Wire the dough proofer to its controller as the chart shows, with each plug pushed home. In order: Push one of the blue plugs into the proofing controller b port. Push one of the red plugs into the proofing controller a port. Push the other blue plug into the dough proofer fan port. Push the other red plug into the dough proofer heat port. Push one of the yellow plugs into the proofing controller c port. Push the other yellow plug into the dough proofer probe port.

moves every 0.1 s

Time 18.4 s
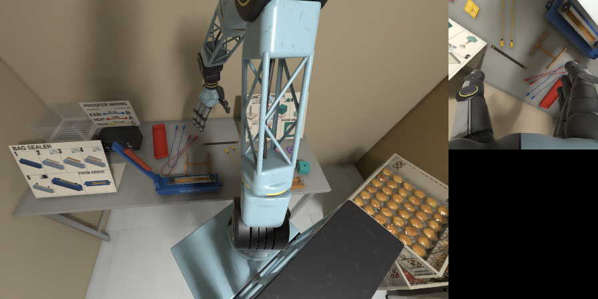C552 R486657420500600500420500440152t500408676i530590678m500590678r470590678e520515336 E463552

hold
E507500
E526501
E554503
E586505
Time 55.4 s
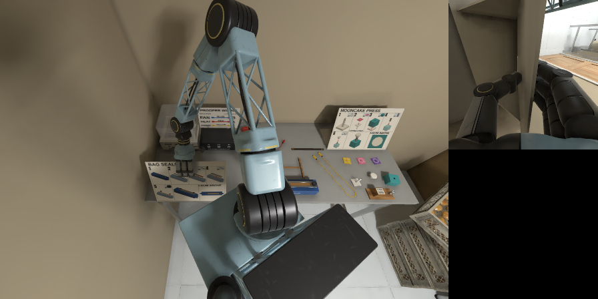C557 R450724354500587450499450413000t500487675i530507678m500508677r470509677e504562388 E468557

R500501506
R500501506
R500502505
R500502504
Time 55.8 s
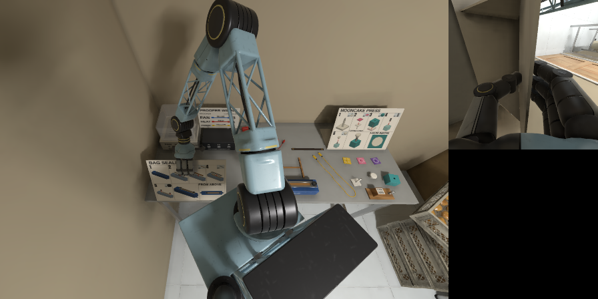C557 R450725356500587450499450413000t500487675i530507678m500508677r470509677e505563389 E468557

R500502504
R501501505
R501501505
R501501505
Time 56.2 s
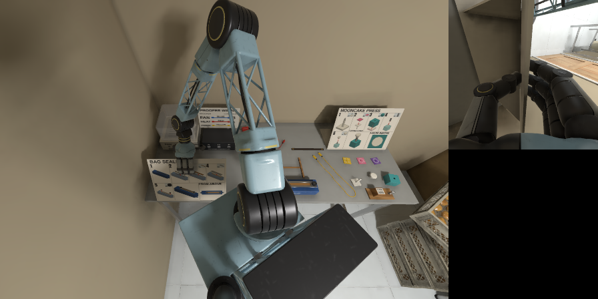C557 R450726358500587450499450413000t500487675i530507678m500508677r470508677e505564390 E468557

R500501504
R500501504
hold
hold
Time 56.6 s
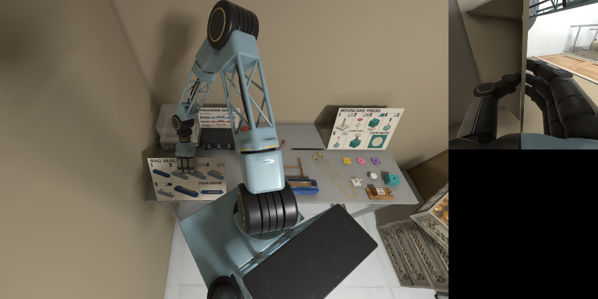C557 R450726359500587450499450413000t500487675i530507678m500508677r470508677e505565390 E468557

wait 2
R500500500
R500501501
hold
R501501500
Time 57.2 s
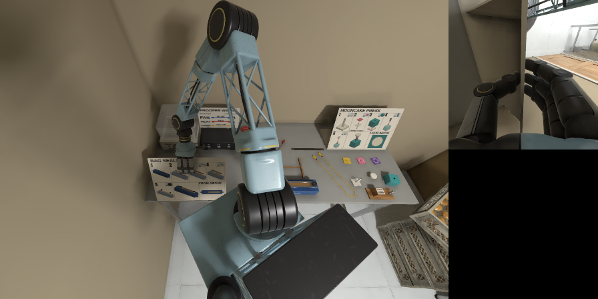C557 R450727359500587450499450413000t500487675i530507678m500508677r470509677e505565390 E468557

R500499500
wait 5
R501500500t500513494i500492496m500495498r500493497
Rt500503499i500498500m500499500r500498500
Rt500499500i500501500m500501500r500501500
R500500500
Rt500500499i500501499m500501499r500501499
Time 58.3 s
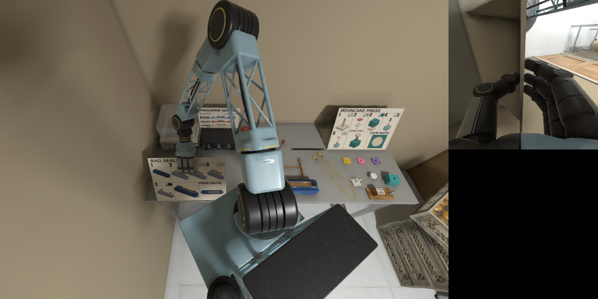C557 R450727360500587450499450413001t500485676i530509678m500510677r470510678e506565390 E468557

Rt500499500i500501500m500501500r500501500
Rt500497500i500504500m500504500r500504500
Rt500492500i500511500m500509500r500508500
Rt500489500i500513500m500512500r500511500
Rt500488500i500514501m500513501r500512501
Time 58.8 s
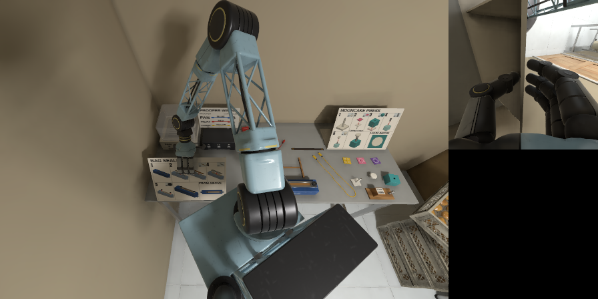C557 R450727360500587450499450413016t500479676i530518678m500517677r470517677e506565390 E468557

Rt500488500i500512501m500512501r500513501
Rt500489500i500511500m500511500r500512500
Rt500493500m500508500r500508500
hold
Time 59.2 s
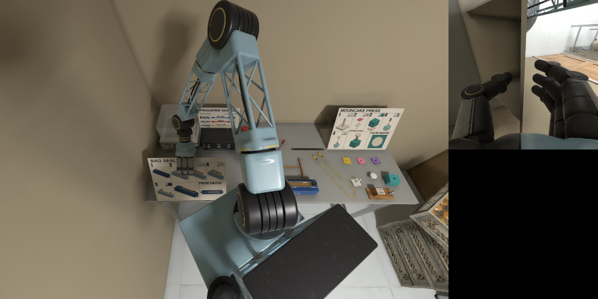C557 R450727360500587450499450413042t500466676i530531678m500531678r470531678e506565390 E468557

hold
hold
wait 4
R500496502t500498500i500503500m500503500r500503500
R500492504
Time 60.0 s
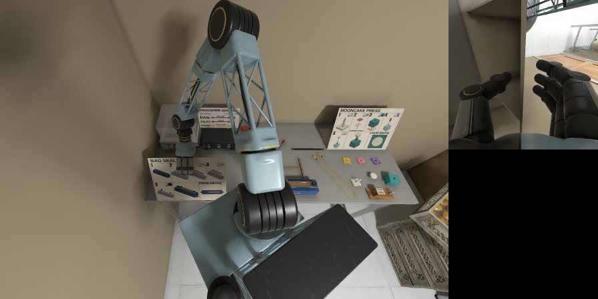C557 R450726360500587450499450413047t500464676i530534678m500534678r470534678e506565390 E468557

R500486508t500498500
R501482509
R501478513
R501475515
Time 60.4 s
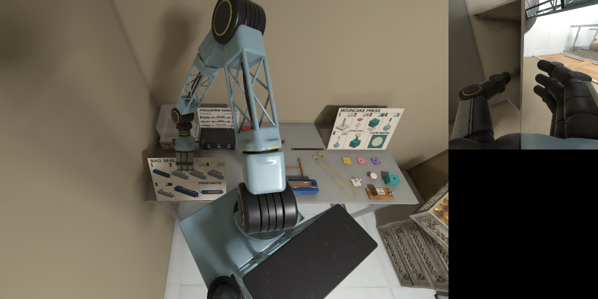C557 R450718364500587451499451413050t500463676i530535678m500536678r470535678e509560388 E468557

R501472517
R501472516
R501472517
R501473516
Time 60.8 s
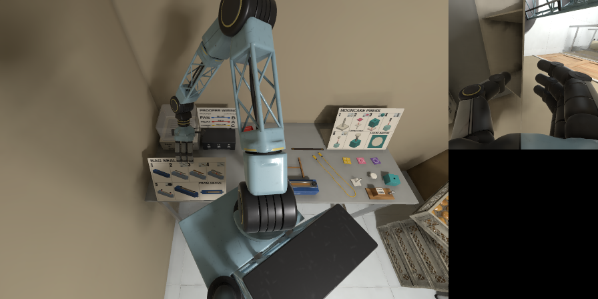C557 R450707371499587451499451413050t500463676i530536678m500536678r470535678e514553384 E468557

R500475515
R500479512
R500485508
R499490505
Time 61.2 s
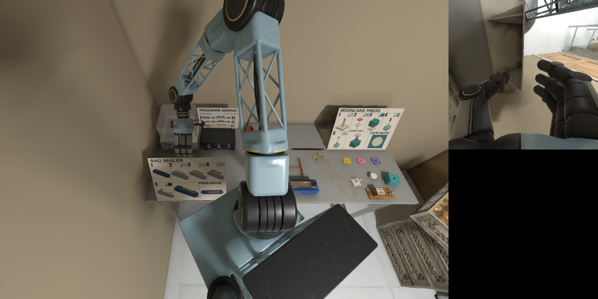C557 R451699375499587450499450413050t500463676i530536678m500536678r470535678e517549381 E468557

hold
R500498501
hold
R500500500500499500500
hold
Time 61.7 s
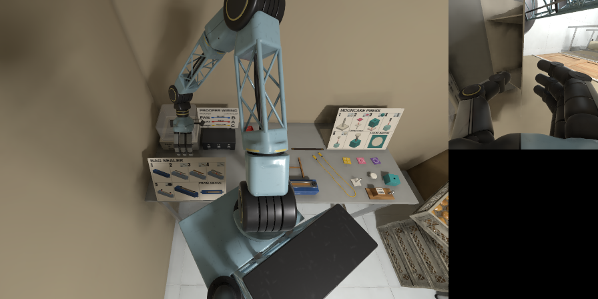C557 R450698376500587450500450413050t500463676i530536678m500536678r470535678e517548381 E468557

R500500502500501500500
R501499504501503499500
R502497507502506499500
R503496509504508499500
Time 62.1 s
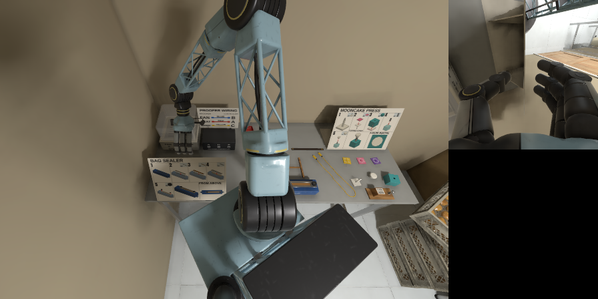C557 R451698378498588452495452413050t500463676i530536678m500536678r470535678e518548380 E468557

R505496512505510499500
R507496514505512499500
R507497515506514499500
R507498515506514498500e501485486
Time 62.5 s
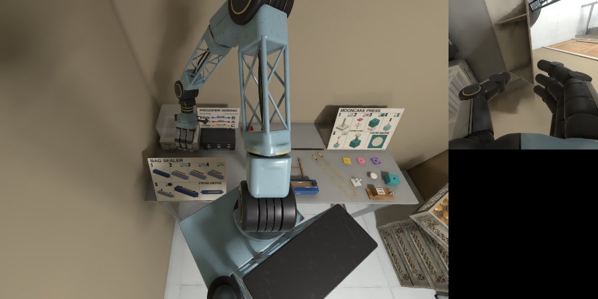C557 R453697383492591460479459411050t500463676i530536678m500536678r470535678e520543376 E468557

R508498514506514498500
R508498514506514498500
R509498514507514499500
R510499512507514499500
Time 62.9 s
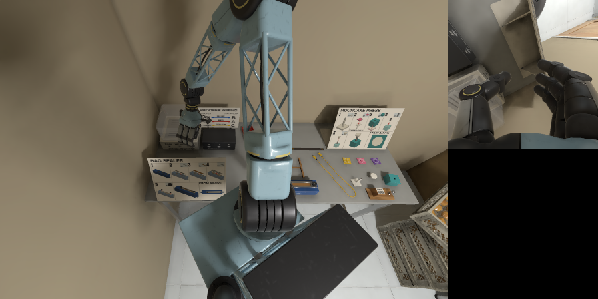C557 R456696389487594470461467414050t500463676i530536678m500536678r470535678e520538371 E468557

R509499510507514498500
R509499509506514498500
R509500510506514498500
R511502510506514498500
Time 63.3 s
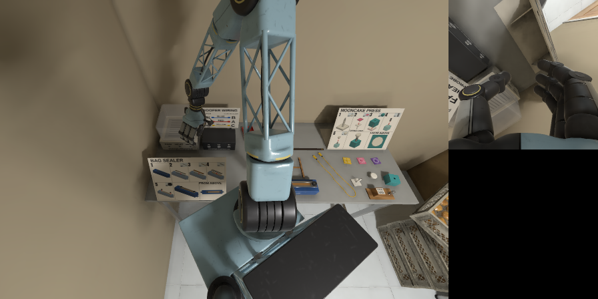C557 R460696394484597481444475421050t500463676i530536678m500536678r470535678e520533366 E468557

R511504509507514498500
R511505508507514498500
R511507507507514498500
R512509507506514498500
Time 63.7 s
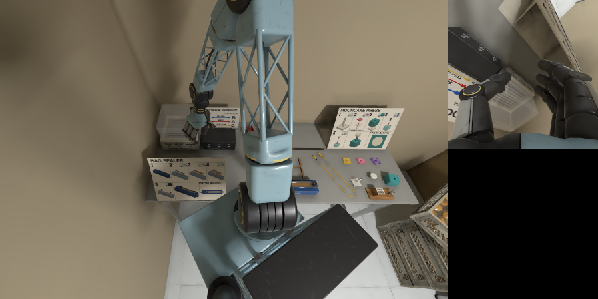C557 R464698397484598492428483432050t500463676i530536678m500536678r470535678e517530362 E468557

R513512507506514499500
R512512508507514498500
R513514506507514498500
R512515506507514498500
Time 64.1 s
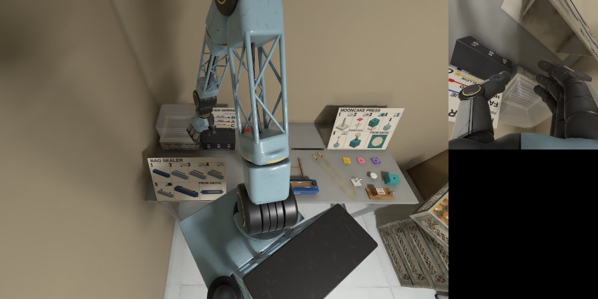C557 R469704401486599504416490446050t500463676i530536678m500536678r470535678e511530361 E468557

R514518505506514498500
R515519505506514498500
R515520504507514498500
R515521503507514498500
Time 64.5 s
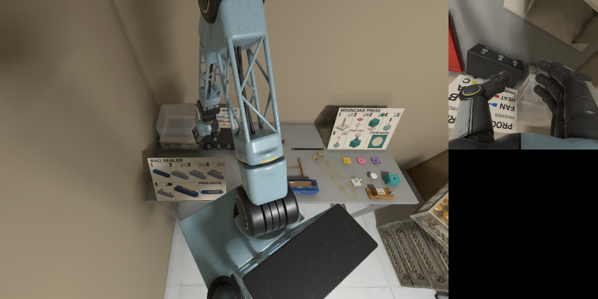C557 R475712403489598514407495463050t500463676i530536678m500536678r470535678e502533362 E468557

R514519502507513498500
R513518501505511498500
R511514501504509498500
R508511501503506498500
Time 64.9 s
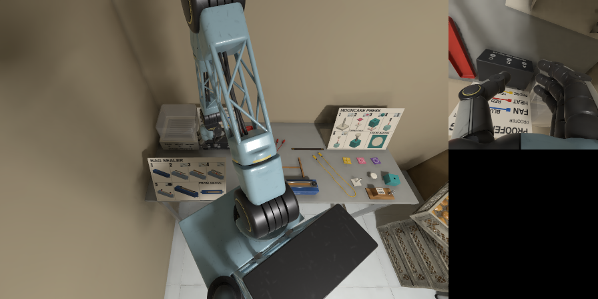C557 R480718404494597522403499477050t500463676i530536678m500536678r470535678e493537364 E468557

R504507501502504499500
hold
R501501500
hold
hold
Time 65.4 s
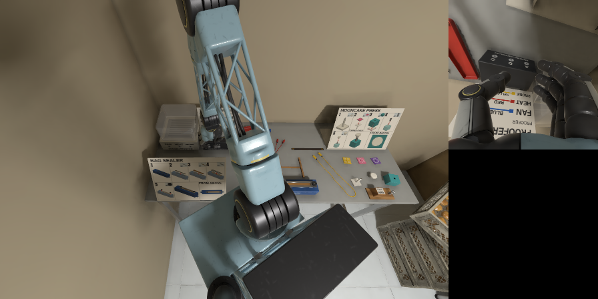C557 R481719404495597523402500479050t500463676i530536678m500536678r470535678e490539364 E468557

Rt500499500i500501500r500501500
Rt500492503i500512502m500508503r500512502
Rt500474506i500537503m500525505r500537503
Rt500457503i500560495m500540503r500560495
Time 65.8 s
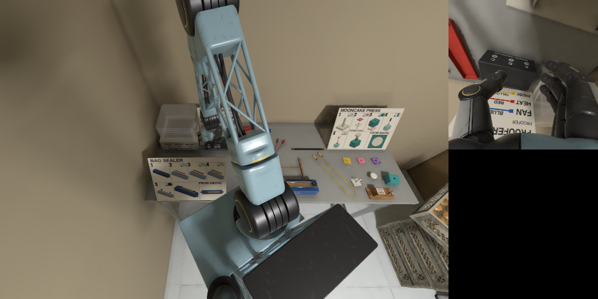C557 R481719404495597523402500479082t500448681i530561682m500552683r470561682e490539364 E468557

Rt500454497i500569481m500540498r500569481
Rt500470496i500543483m500530495r500543483
Rt500485496i500521487r500521488
Rt500491497i500513490r500513489
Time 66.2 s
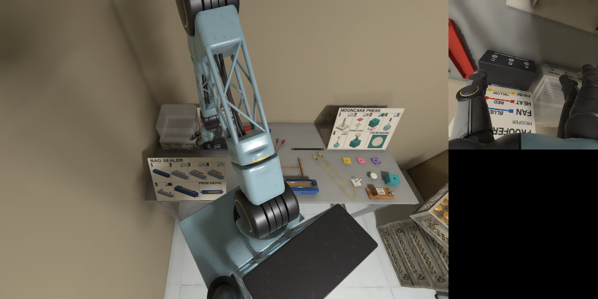C557 R481719404495597523402500479152t500411678i530616664m500589679r470616664e490539364 E468557

Rt500495498r500510492
R501500500t500499499m500499500
R506500500501501500500t500505500m500495500
R513500501t500508500m500492500
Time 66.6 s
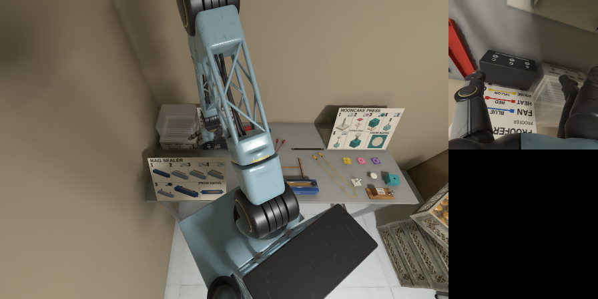C557 R483720404495597524402500480151t500412677i530625657m500586679r470625657e490539365 E468557

R522500502501501501500t500509499m500491499
R529501503500502501500t500509499m500490499
R536502505501502501500t500508499m500490499
R541502507501503501500t500507500m500490500
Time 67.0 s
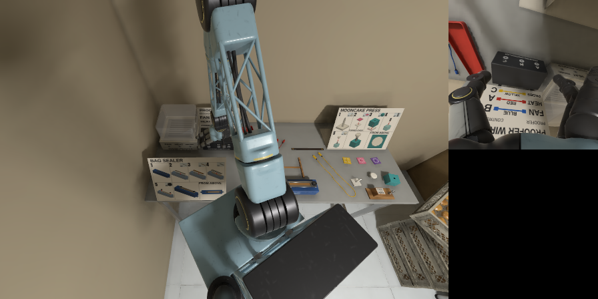C557 R494720405495597525402499482126t500422676i530625657m500572678r470625657e499539368 E468557

R543503507501503502500t500507500m500490500e549502515
R544503508501503502500t500507499m500489500
R542504508501503502500t500507499m500489500
R539504510501503502500t500508499m500489500
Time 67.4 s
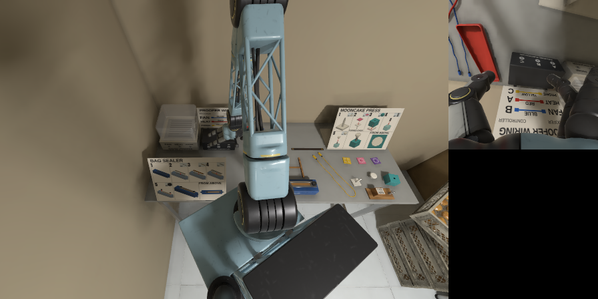C557 R511722409493596526401497486105t500431676i530625657m500559678r470625657e517540373 E468557

R538505511501503502500t500508500m500489500
R540506512501503502500t500509500m500489500
R540507513501503502500t500509500m500489500
R540507514502503501500t500509500m500489500
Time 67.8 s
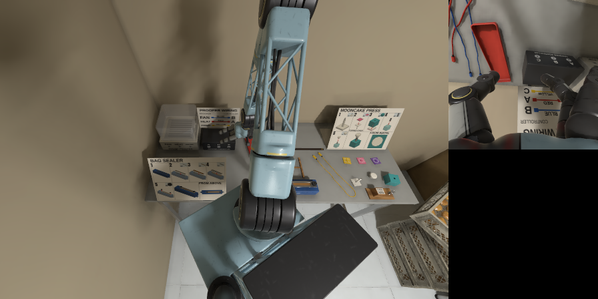C557 R527724414492596528401494491082t500440676i530625657m500546678r470625657e535543376 E468557

R538506514502502501500t500509500m500488500
R537507515502502502500t500509500m500488500
R537508516501503502500t500510500m500490500
R538510517501503502500t500511500m500496500
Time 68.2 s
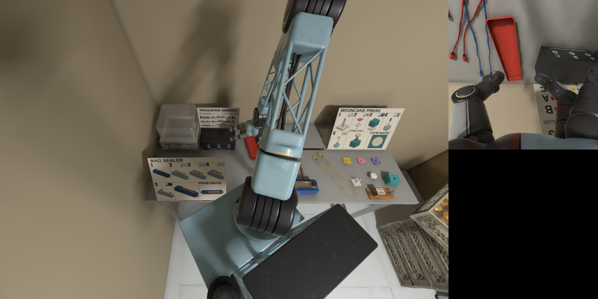C557 R542727420491595530400493494058t500451676i530625657m500532678r470625657e551547377 E468557

R538511519502503502500t500511500m500497500e549517498
R539513520502503502500t500512500
R538513523502503502500t500512500
R535514525502502502500t500504499i500499501m500491498r500498501
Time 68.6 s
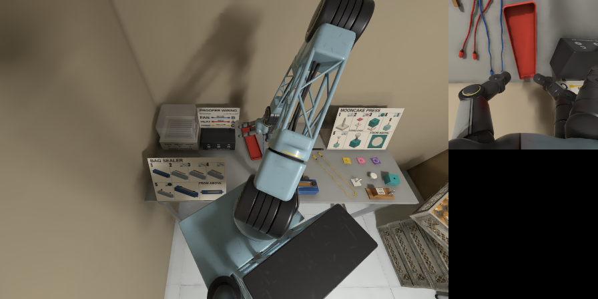C557 R557732429490594532401490497043t500464676i530625657m500530678r470625657e569555377 E468557

R531515525502502502500t500501500i500500499m500499500r500500499
R529516526502502502500t500502500m500502501r500501499
R525517526502502502500t500504500i500501499m500497500r500501500
R521519527502502502500t500510498i500499501m500486496r500497503
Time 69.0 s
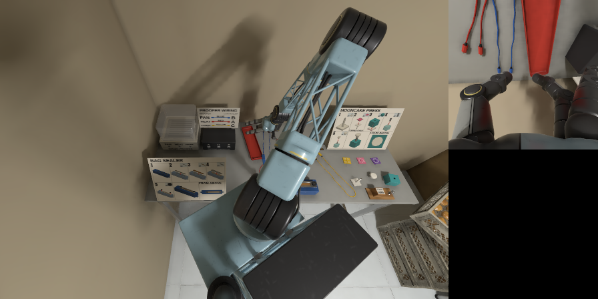C557 R568739440488593534401487500037t500466676i530621661m500527677r470625657e584565377 E468557

R517521527t500501500i500504496m500502500r500500501
R516523527t500499501i500505496
R514525528
R512526529
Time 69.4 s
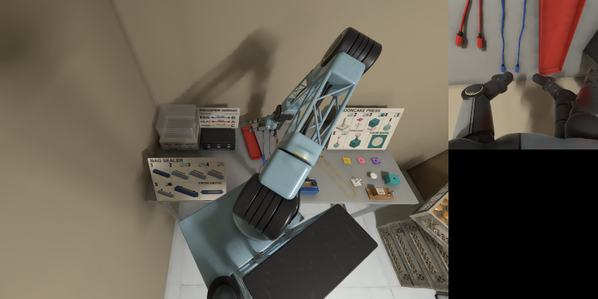C557 R574749451487593535401486500039t500467676i530624658m500530678r470624658e592577379 E468557

R509524527i500501499
R507521523
R504515517
R502511511
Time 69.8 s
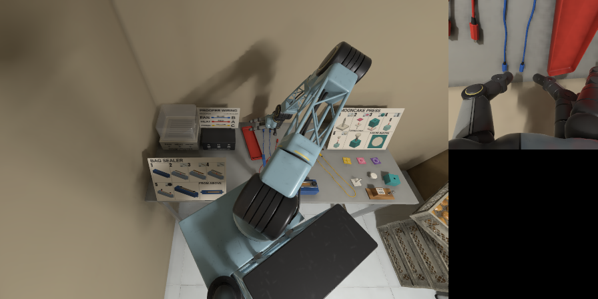C557 R577756460487593535401486500040t500467676i530625657m500530678r470624658e594589383 E468557

R501505506
hold
hold
R500500499
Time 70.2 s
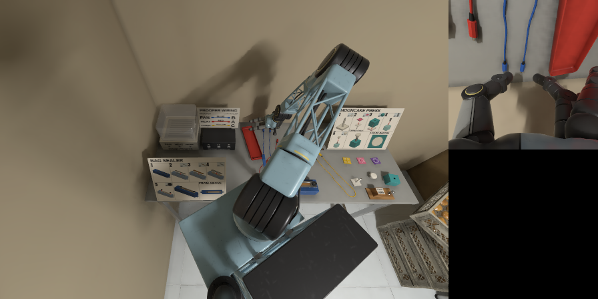C557 R577757461488593535401487500040t500467676i530625657m500530678r470624658e594591384 E468557

hold
R499501500t500504499m500497500
R498502502500501499500t500506499m500496500
R497504503500501498500t500505500m500496500
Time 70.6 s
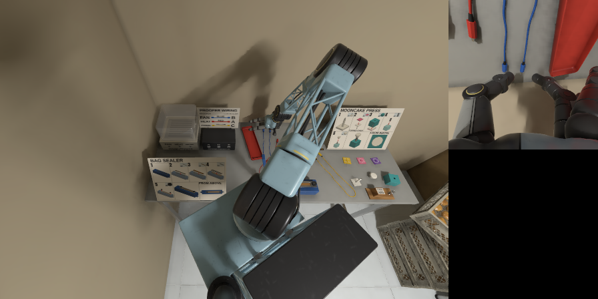C557 R576758461488593535401487501034t500470676i530625657m500527678r470624658e593591384 E468557

R496505504500501497500t500504500m500496500
R498508504499501497500m500496499
R497510506499501496500t500508497i500495504m500487496r500498502
R498512506499502495500t500502500i500500499m500499500r500501499
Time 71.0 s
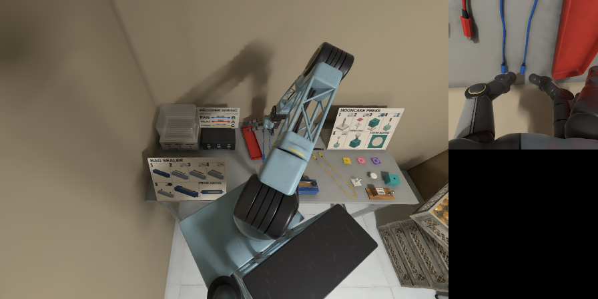C557 R575762463493594535400492502020t500476675i530622659m500519676r470623659e585592389 E468557

R496512506500502495500t500505499i500499501m500495499r500500499
R497511505500502496500t500498501i500503498m500505502r500502498
R499512504500501497500t500498501r500504497
R500512504r500503497
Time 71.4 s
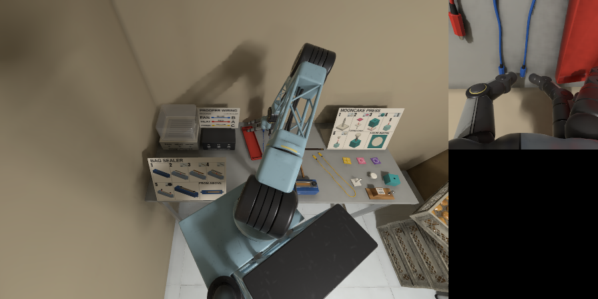C557 R575767465498594535400496504024t500475675i530625657m500522677r470623658e575595395 E468557

R500511503m500502501r500503497
R501507502r500501499
R500506501
R500504500
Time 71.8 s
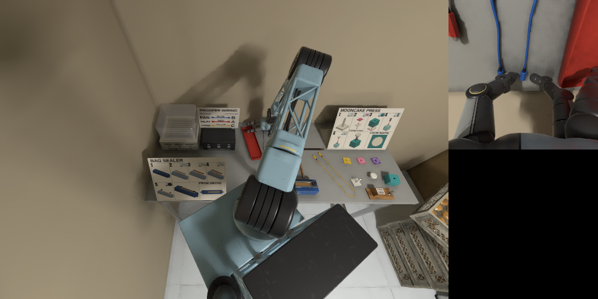C557 R575770466498594535400496504026t500475676i530625657m500524678r470624657e574598396 E468557

hold
R500500500
hold
hold
hold
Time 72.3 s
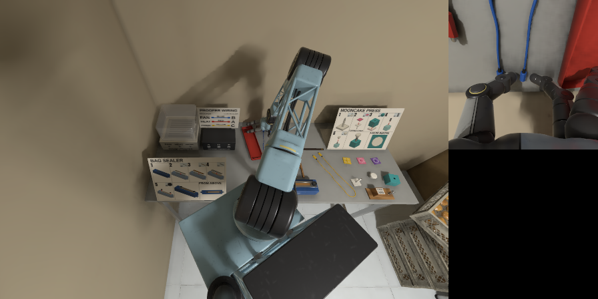C557 R575770466498594535400497504026t500475676i530625657m500524678r470624657e574599397 E468557

hold
R500500500
R500501500
hold
R500501499
R500501499
R500502499
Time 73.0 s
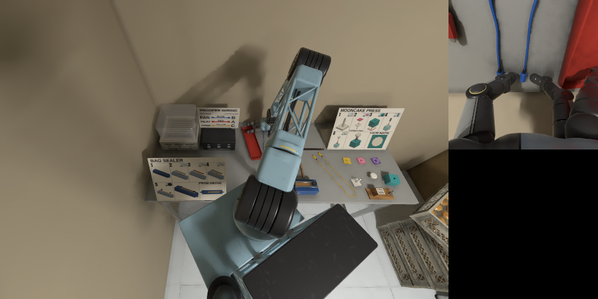C557 R575770466498594535400497504026t500475676i530625657m500524678r470624657e574599397 E468557

hold
R500500500
hold
Rt500499501
hold
Rt500498501
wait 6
R500498500499500500500
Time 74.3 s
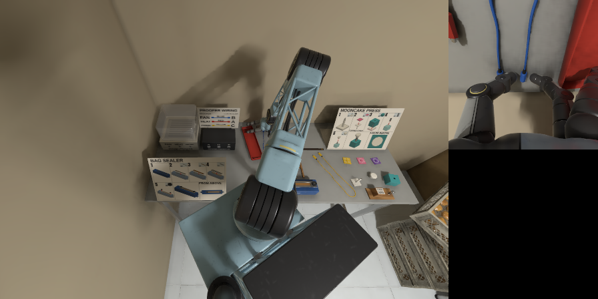C557 R575770466498594535400497504026t500475676i530625657m500524678r470624657e574599397 E468557

R500495500498500501500
R499492501497500501500
R500489501495500501500t500500499
R499487501494499502500
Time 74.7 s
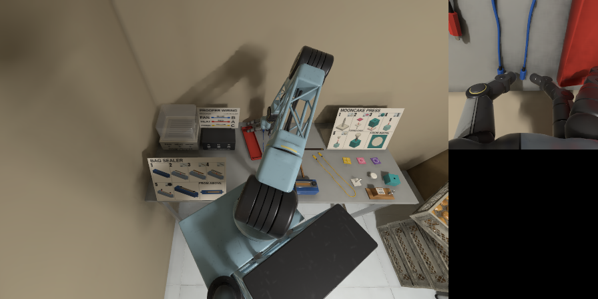C557 R575768466498595531400496505027t500473676i530625657m500524678r470624657e575597396 E468557

R499486501493499502500
R500487500494500502500
R499488501494500502500
R500491500
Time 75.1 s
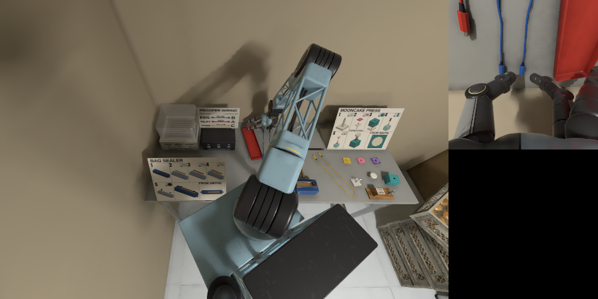C557 R575763466495597522400494504027t500474675i530625657m500524678r470624657e580595393 E468557

R501494500497499501500
R501497500
R500499500499500501500
hold
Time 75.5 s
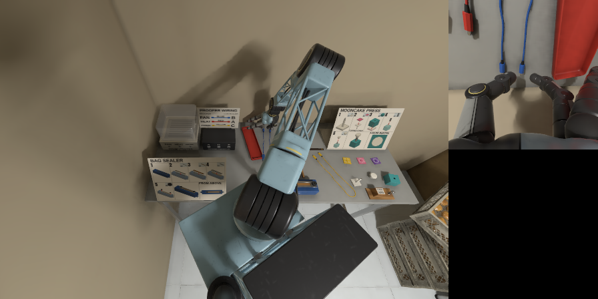C557 R575761466494598520400493504027t500474675i530625657m500524678r470624657e581594392 E468557

R500500500
hold
Rt500497502m500503501
Rt500485505m500519505
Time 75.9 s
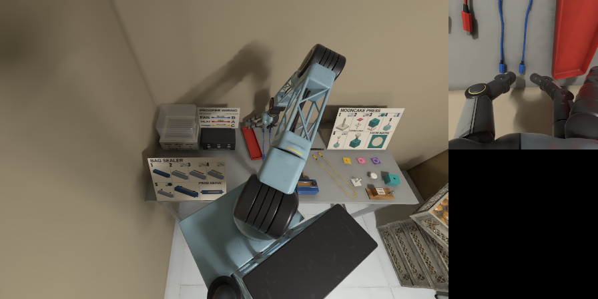C557 R575761466494598520400493504030t500472676i530625657m500526679r470624657e582595392 E468557

Rt500457506m500542505
Rt500442500m500556499
Rt500450496m500543496
Rm500527494
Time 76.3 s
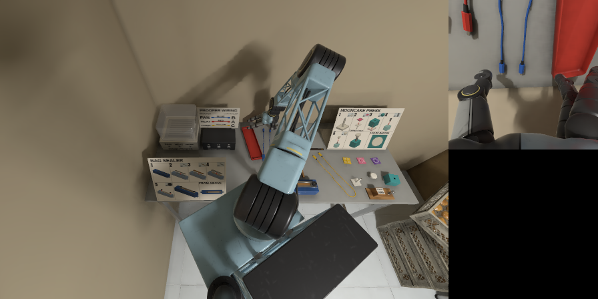C557 R575761466494598520400493504143t500416680i530625657m500583681r470624657e582595392 E468557

Rt500486495
Rt500494497
hold
Rt500502499m500497500
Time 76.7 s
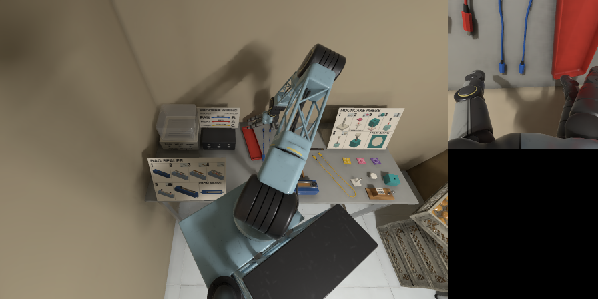C557 R575761466494598520400493504152t500408676i530625657m500590678r470624657e582595392 E468557

Rt500506500m500493500
Rt500509500m500490500
Rt500510500m500490500
Rt500510499m500490499
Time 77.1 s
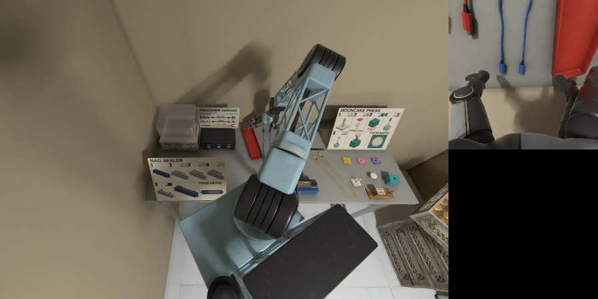C557 R575761466494598520400493504135t500419676i530625657m500577679r470624657e582595392 E468557

Rt500508499m500490499
Rt500506500m500490500
Rt500506500m500490500
Rt500507500m500489500
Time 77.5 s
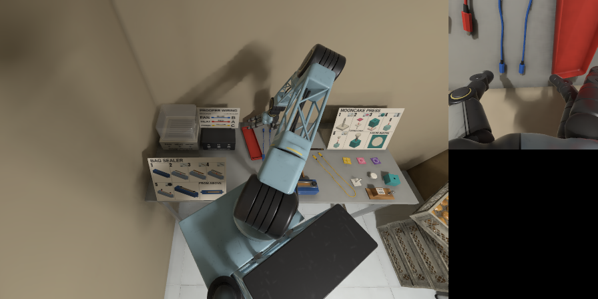C557 R575761466494598520400493504113t500427676i530625657m500564678r470624657e582595392 E468557

Rt500508500m500489500
Rt500508499m500489500
Rt500508499m500489500
Rt500509500m500489497
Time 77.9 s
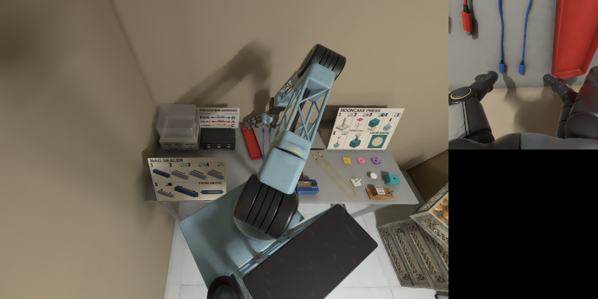C557 R575761466494598520400493504091t500437676i530625657m500550678r470624657e582595392 E468557

Rt500509500m500489492
Rt500510500m500489487
Rt500509500m500490486
Rt500509499m500490491
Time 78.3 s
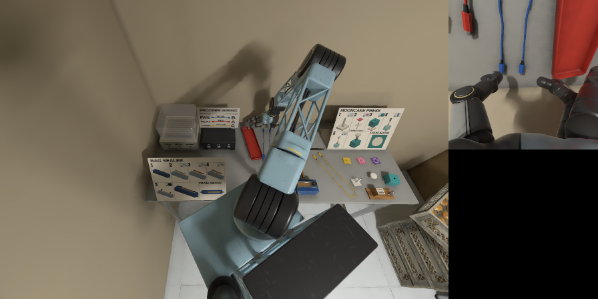C557 R575761466494598520400493504065t500447676i530625657m500535663r470624657e582595392 E468557

Rt500510494m500490496
Rt500511488m500490498
Rt500511485m500494499
Rt500510487m500495499
